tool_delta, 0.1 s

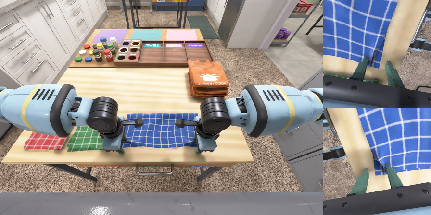R 141 496 193, 0 100 -1, -1 1 100, 42. L -154 496 194, 0 100 -1, 0 -1 -100, 42. Base. Head 0 53. Camera 1270, 0 80 61, 100 0 0

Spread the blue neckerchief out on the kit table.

R500495498500500500499 L499505499501500500499
